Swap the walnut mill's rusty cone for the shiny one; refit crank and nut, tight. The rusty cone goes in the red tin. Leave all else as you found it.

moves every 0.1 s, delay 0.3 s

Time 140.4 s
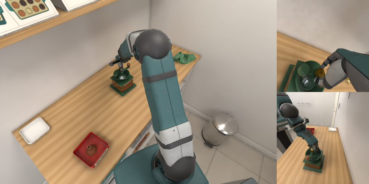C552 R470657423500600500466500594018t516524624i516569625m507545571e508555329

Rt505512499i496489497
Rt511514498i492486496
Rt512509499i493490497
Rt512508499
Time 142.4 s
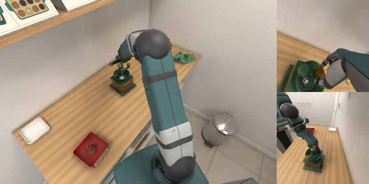C552 R470657423500600500466500594018t513524624i518569625m506545571e508555329

Rt509513499i494487497
Rt511513498i493487496
Rt512508499i494490497
Rt512508499i493491497
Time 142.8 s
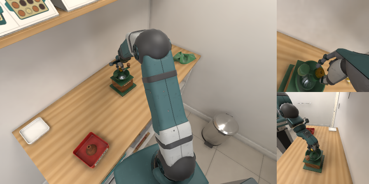C552 R470657423500600500466500594003t500534624i531559624m506545571e508555329

Rt513508498i493491496
Rt513509497i493490495
Rt513511496i493489495
Rt513512496i493489495
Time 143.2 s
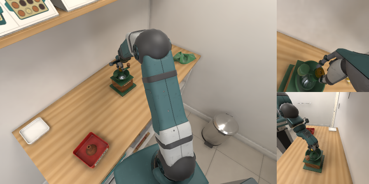C552 R470657423500600500466500594005t503533624i528560626m506545571e508555329

Rt512514496i494488496
Rt511515496
hold
Rt503498499i498502500
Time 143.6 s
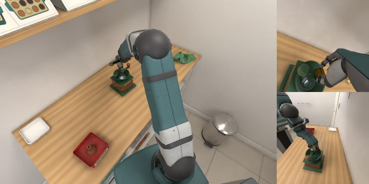C552 R470657423500600500466500594011t511528624i519564625m506545571e508555329

Rt502496499i499505500
Rt500496500
Rt494498500i506502500
Rt486502500i512498500
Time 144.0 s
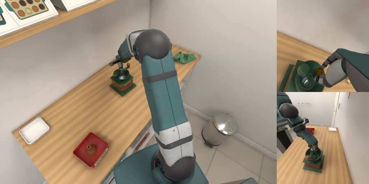C552 R470657423500600500466500594014t516526624i515566625m506545571e508555329

Rt483507500i515494500
Rt488508500i511492500
Rt497510500i503491499
Rt507512499i496488497
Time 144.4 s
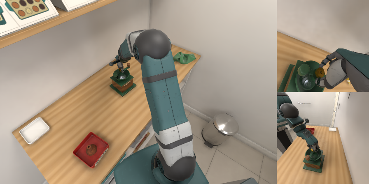C552 R470657423500600500466500594016t507525624i524568626m506545571e508555329

Rt511514498i493486496
Rt512509499i493490497
R500500500t512508499
Rt512508498i493490496
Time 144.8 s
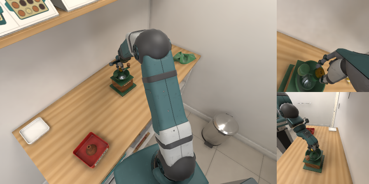C552 R470657423500600500466500594002t501534624i530558625m506545571e508555329

Rt512510497i493490495
Rt513511496i493490495
Rt513512496i493489495
Rt512513495
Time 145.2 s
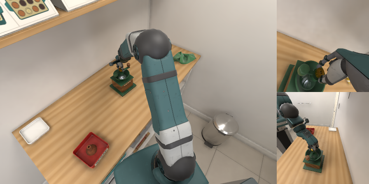C552 R470657423500600500466500594006t504532625i527560626m506545571e508555329

Rt511515495i496487495
hold
Rt503500500i497501500
Rt502497500i499504500
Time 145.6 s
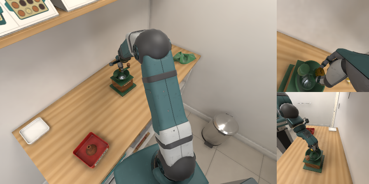C552 R470657423500600500466500594011t513528624i519564625m506545571e508555329

Rt501496500i499505500
Rt497497500i503503500
Rt489500500i510500500
Rt484505500i515495500
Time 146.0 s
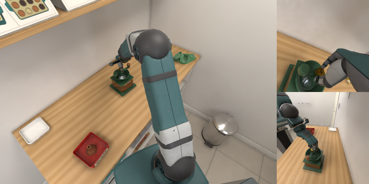C552 R470657423500600500466500594015t517526624i515567625m507545571e508555329

Rt485508500i514493500
Rt493509499i506492499
Rt503511499i498489498
Rt510514498i493486496
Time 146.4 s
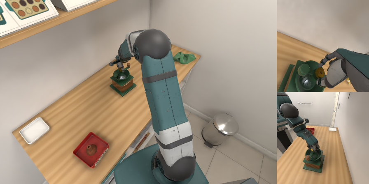C552 R470657423500600500466500594014t504526625i528566625m506545571e508555329

Rt512509499i493489497
Rt512508499
Ri494490496
Rt512509498i494490496
